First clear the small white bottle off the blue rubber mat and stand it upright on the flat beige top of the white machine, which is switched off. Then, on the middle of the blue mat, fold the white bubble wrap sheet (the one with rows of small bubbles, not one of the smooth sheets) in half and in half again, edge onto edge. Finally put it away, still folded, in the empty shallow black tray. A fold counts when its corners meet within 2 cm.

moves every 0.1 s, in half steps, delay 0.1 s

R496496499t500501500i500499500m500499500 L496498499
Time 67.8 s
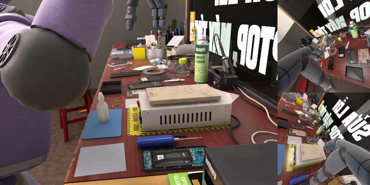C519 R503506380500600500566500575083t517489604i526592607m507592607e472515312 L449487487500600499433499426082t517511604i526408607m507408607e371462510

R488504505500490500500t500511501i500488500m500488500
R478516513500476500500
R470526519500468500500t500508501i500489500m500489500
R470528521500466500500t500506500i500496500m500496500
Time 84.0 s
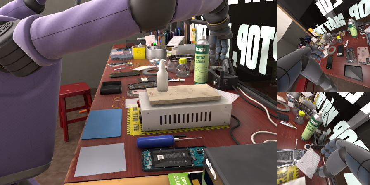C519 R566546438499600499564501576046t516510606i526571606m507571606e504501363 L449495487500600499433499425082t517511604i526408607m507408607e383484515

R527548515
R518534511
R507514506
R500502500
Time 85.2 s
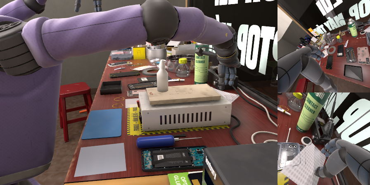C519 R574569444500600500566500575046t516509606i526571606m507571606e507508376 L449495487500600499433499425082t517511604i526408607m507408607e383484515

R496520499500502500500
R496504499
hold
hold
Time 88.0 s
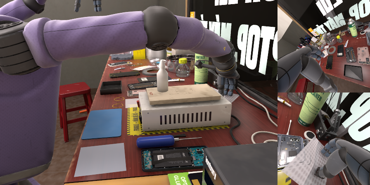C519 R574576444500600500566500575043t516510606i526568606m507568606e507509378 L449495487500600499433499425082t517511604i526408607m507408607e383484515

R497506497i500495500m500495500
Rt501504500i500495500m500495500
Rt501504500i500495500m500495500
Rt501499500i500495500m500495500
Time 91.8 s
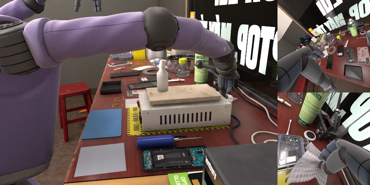C519 R575576444500600500566500575000t517527604i526537605m507537605e507510378 L449495487500600499433499425082t517511604i526408607m507408607e383484515

R494460499
R494444499t504529487
R492438500
R485436502
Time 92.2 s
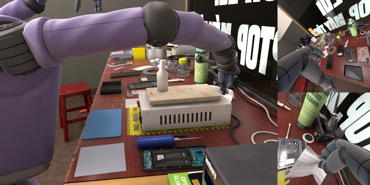C519 R574568444500600500566500575000t517527604i526537605m507537605e507505376 L449495487500600499433499425082t517511604i526408607m507408607e383484515

R472436503
R455436505500498500500
R445438507
R451450506
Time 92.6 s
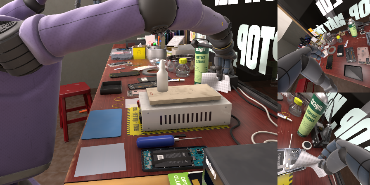C519 R566553445500600500566500575000t517528604i526537605m507537605e505496370 L449494487500600499433499425082t517511604i526408607m507408607e383484515

R466464506
R481482503
hold
hold
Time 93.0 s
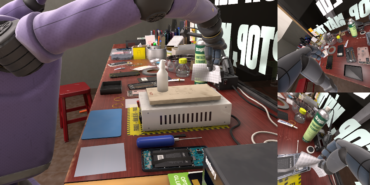C519 R562549446500600499566500575000t517528604i526537605m507537605e503493368 L449495487500600499433499425082t517511604i526408607m507408607e383484515

R496496499
R492496500500496500500
R468492504500486500500
R442490508500474500500
R425486510500466500500
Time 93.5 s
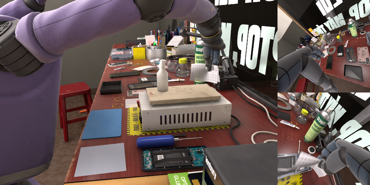C519 R558549447500600499560500580000t517528604i526537605m507537605e503493365 L449495487500600499433499425082t517511604i526408607m507408607e383484515

R417486512500464502500
R414486514500462502500
R416486514500462500500
R417488512500462500500
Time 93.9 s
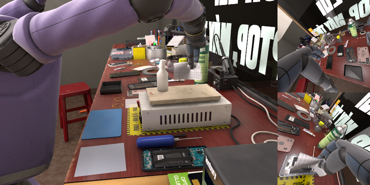C519 R541546450500600499536501593000t517528604i526537605m507537605e502494360 L449495487500600499433499425082t517511604i526408607m507408607e383484515

R417488512500462502500
R417486512501462502500
R415488512502464500500
R411488511500468500500
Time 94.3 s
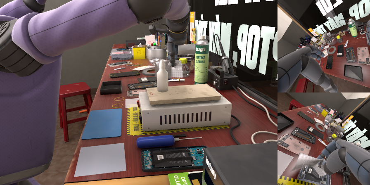C519 R521544453500600500506500600000t516528604i526537605m507537605e502494359 L449495487500600499433499425082t517511604i526408607m507408607e383484515

R407490510500476502500
R399492508500486502500
R398496505
R415496503
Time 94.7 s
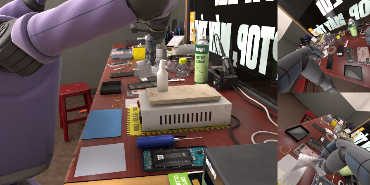C519 R504543455500600499494501600000t516528604i526537605m507537605e501491358 L449495487500600499433499425082t517511604i526408607m507408607e383484515

R440496501
R469498500
R488498499
hold
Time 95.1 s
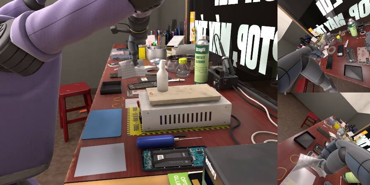C519 R493543455500600499494501600000t516528604i526537605m507537605e500489359 L449495487500600499433499425082t517511604i526408607m507408607e383484515

hold
R498498501
L496494499
Re503502505 L496490499e498496500
R498498500e503496505 L496484499e497490497
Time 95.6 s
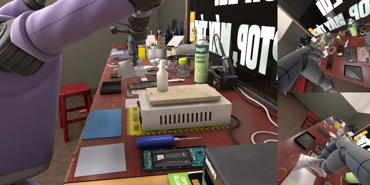C519 R493543455500600499494501600000t516528604i526537605m507537605e500489359 L449494487500600499433499425082t517511604i526408607m507408607e383483515

Re500488506 L494480499e495484497
R496498499e498480508 L494476499e493480494
Re500480510 L496476501e493478494
Re500476510 L498470500e492474492
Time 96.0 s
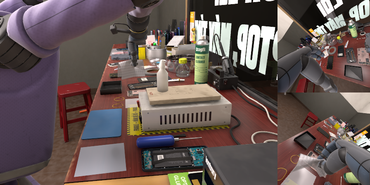C519 R493544455500600499494501600000t516528604i526537605m507537605e500486359 L448489486500600499433499425082t517511604i526408607m507408607e382479513

Re497472512 L497466497e492470492
Re497472514 L496464499e492468490
Re497472512 L498460501e492466490
Re497470514 L496456499500500498500e490462489
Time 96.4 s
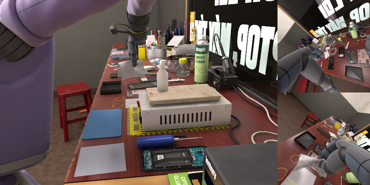C519 R493544455500600499494501600000t516528604i526537605m507537605e499479361 L448482486500600499433499425082t517511604i526408607m507408607e380471511

Re499472514 L496456499e491462487
Re499474514 L496454501e493462488
Re498470516 L498454501e493458486
R496498499e496466517 L496454499e491456487
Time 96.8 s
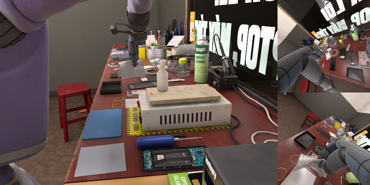C519 R493544455500600499494501600000t516528604i526537605m507537605e498473363 L448473486501600499433500425082t517511604i526408607m507408607e377462508

Re496470517 L496456499e493460488
Re496474516 L498458501e495462488
Re496474516 L498458501e495460488
R496496499e496474517 L496456499e493458488
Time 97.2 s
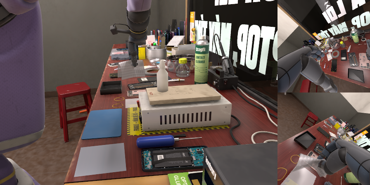C519 R493544455500600499494501600000t516528604i526537605m507537605e497466366 L448464486501600499433500425082t517511604i526408607m507408607e375453505

Re496478516 L496460499e494464490
Re496480516 L498464501e494464490
R498496500e496480516 L498464501500500500500e496466491
Re496482516 L496466501e496468493
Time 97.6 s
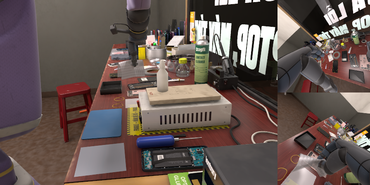C519 R493544455500600499494501600000t516528604i526537605m507537605e496461369 L449456486501600499433500425082t517511604i526408607m507408607e374444503

R496494499e496482516 L496468499e495468495
Re497486514 L496474501e495472495
Re498490510 L498478501e497480495
R496498499e498496508 L498482501e501486496
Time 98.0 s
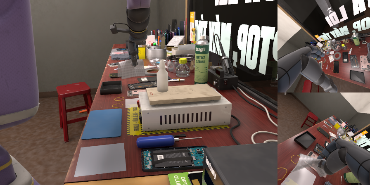C519 R493544455500600499494501600000t516528604i526537605m507537605e496458371 L448450486500600499433500425082t517511604i526408607m507408607e373438502

Re499496506 L498484500e501488496
R496494499 L496490499
hold
hold
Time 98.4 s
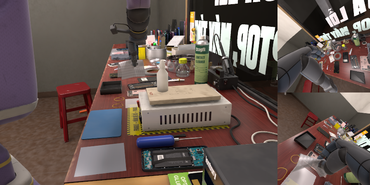C519 R493544455500600499494501600000t516528604i526537605m507537605e495457372 L449448487500600499433500425082t517511604i526408607m507408607e373437502

L496496499500500500500
hold
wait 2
R495496495
R495496486
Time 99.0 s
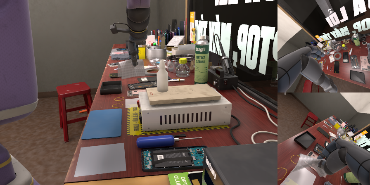C519 R493543455500600499494501600000t516528604i526537605m507537605e495457371 L449448487500600499433500425082t517511604i526408607m507408607e373437502

R496492474
R497490462498500500500e501502461
R496490451496502499500e501506453
R491488444496502499500e499506444
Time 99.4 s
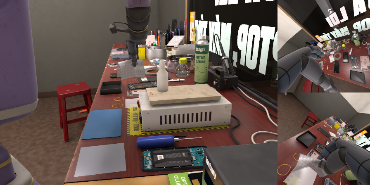C519 R494542449500600498494502600000t516528604i526537605m507537605e495457363 L449448487500600499433500425082t517511604i526408607m507408607e373436502

R489486437496500501500e498510435
R486484433494500500500e489512429
R481484429e486518422
R476482430494500499500e483520419
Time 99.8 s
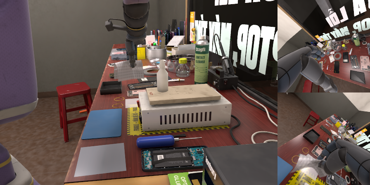C519 R492540435500600495495505600000t516528604i526537605m507537605e493459347 L449448487500600499433499425082t517511604i526408607m507408607e373437502

R472480429494500499500e480524423
R468480430494500500500e474526423
R463482433494498500500e469530426
R462482437492498500500
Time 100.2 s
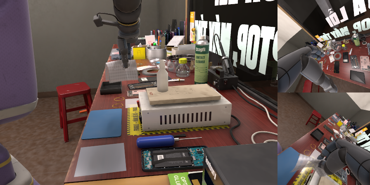C519 R485536417500600490495510599000t516528604i526537605m507537605e487465329 L449448487500600499433499425082t517511604i526408607m507408607e373437502

R461482443
R461482449494498499500
R462484455494498499500
R464484464494500500500
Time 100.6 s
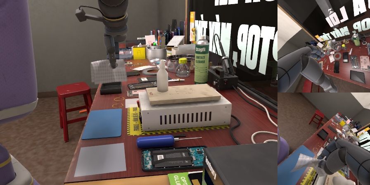C519 R478534407501599486494514599000t516528604i526537605m507537605e479473317 L449448487500600499433500425082t517511604i526408607m507408607e373437502

R468486471494500500500
R473488477
R479492484e485520486
R488494491498500500500
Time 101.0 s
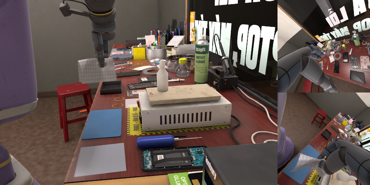C519 R472531401501599483494517598000t516528604i526537605m507537605e474478312 L449448487500600499433500425082t517511604i526408607m507408607e373437502

hold
hold
hold
L494496499
Re503490503 L494490499e507506498
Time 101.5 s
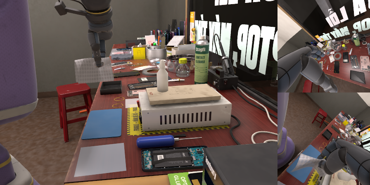C519 R471531400501598483494518598000t516528604i526537605m507537605e474479312 L449448487500600499433500425082t517511604i526408607m507408607e373437502

Re505478503 L494482499e511506497
Re507468506 L497476497e512500495
R496500499e508460508 L497472497e510492492
R496500499e512452509 L496468499e506486491
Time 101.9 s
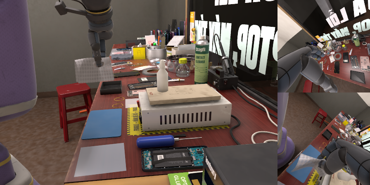C519 R471531401501598483494518598000t516528604i526537605m507537605e475473312 L449444486500600499433500425082t517511604i526408607m507408607e375436501

Re513446514 L496464501e507482489
Re516442516 L496458501e507478489
Re517438521 L496456499e505474489
Re519436523 L496458499e505472489
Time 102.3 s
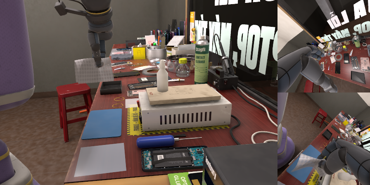C519 R471531401501598482494518598000t516528604i526537605m507537605e477461315 L448435486500600499433500425082t517511604i526408607m507408607e376431498

R496498499e520436528 L496458499e505474489
Re521436532 L496460499e507474489
R496496499e521440532 L496462499e507476489
Re517450531 L498464501e507478489
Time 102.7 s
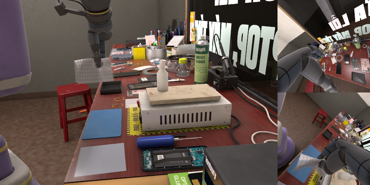C519 R471531400501598482494518598000t516528604i526537605m507537605e482448321 L449427486500600499433500425082t517511604i526408607m507408607e377425496

Re514462526 L498470501e507484489
R498496500500500502500e509472521 L496476499e506488491
Re509480515 L496482499e506494493
R496494499 L496488499
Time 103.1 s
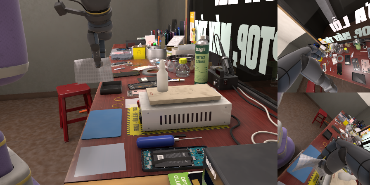C519 R471531400501598482494518598000t516528604i526537605m507537605e484442325 L449422487500600499433500425082t517511604i526408607m507408607e378423495

R496496499
hold
hold
hold
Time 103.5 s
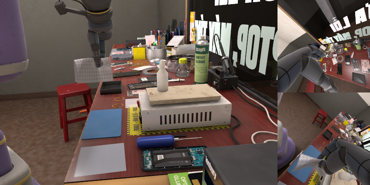C519 R471531400501598482494518598000t516528604i526537605m507537605e484442325 L449422487500600499434500425082t517511604i526408607m507408607e378423494

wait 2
R500496498
R503498495500502500500
R504498493e499498498
R506498491500502498500e499494496
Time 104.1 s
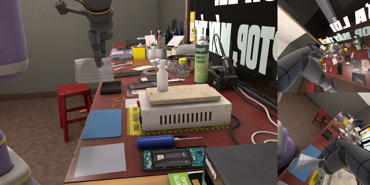C519 R473531399500598482495518598000t516528604i526537605m507537605e483442324 L449421486500600499434500425082t517511604i526408607m507408607e378422494

R509498490500504498500e499494496
R512500486498504500500e496498491 L496498501
R512500484498504500500e495502488
R513500483500506500500e494502484
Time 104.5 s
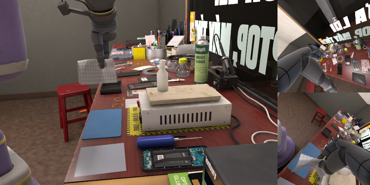C519 R475532397500598482498518598000t516528604i526537605m507537605e482442322 L449422487500600499434500425082t517511604i526408607m507408607e378422494

R513500483500506500500e493502486
R513500483498504500500e493504488
R513500483498504500500e493508486
R510500484498506500500e490512483
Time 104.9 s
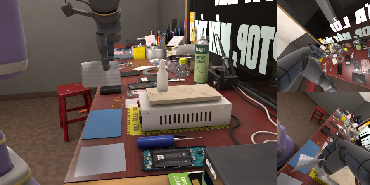C519 R479533392499598481502519598000t517528604i526537605m507537605e479443318 L449421487500600499434500425082t517511604i526408607m507408607e378422494

R508502485e488516483
R503502488500502500500e492510490
R502500492500502500500e503494503
R504500493498504500500e514468518 Le498500500
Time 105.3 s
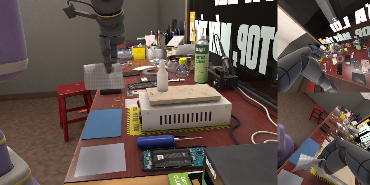C519 R480534391499598481504520598000t517528604i526537605m507537605e477445315 L449421487501600499434500425082t517511604i526408607m507408607e378422495

R504500491e513470516 Le498500500
R502500490500504500500e501494496
R500500492e495510488
R500500490499502498500e499500496
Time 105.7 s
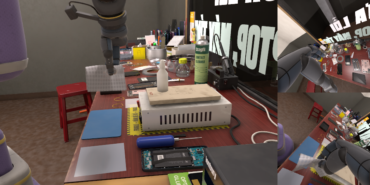C519 R481535389498598480507520598000t517528604i526537605m507537605e478443316 L449421487500600499434500425082t517511604i526408607m507408607e378422495

R500498490499502498500e510482511
R497498495e515470522
R495502497e514480520
R498508493500502502500e498516493
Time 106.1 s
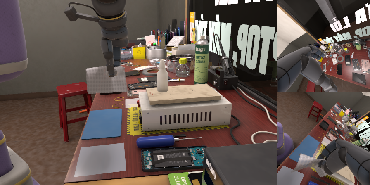C519 R482535388499598480508520598000t517528604i526537605m507537605e480439319 L449422487500600499434500425082t517511604i526408607m507408607e378422495

R498510491498504501500e481544470
R494512492e479552470
R490512498e480544481
R489512501498500500500t504528487e488540489 Le500502500
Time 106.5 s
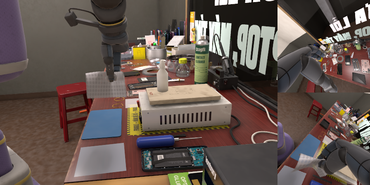C519 R481539387498598478509522597000t517528604i526537605m507537605e476448314 L449421486500600499434500425082t517511604i526408607m507408607e378422495

R488512507e490538498
R485514511498498500500e494538500
R482516514498496500500e495542505
R480516516498496500500e498538508
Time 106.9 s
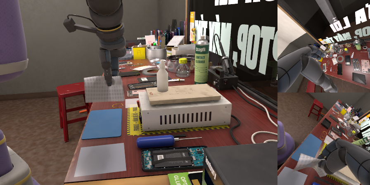C519 R478543389498597477508523597000t517528604i526537605m507537605e475455314 L449421487500600499434500425082t517511604i526408607m507408607e378422495

R484510516498494500500e500532510
R481510518498494500500e501532513
R483508518500494500500e501528513
R483508518500492500500e502526515
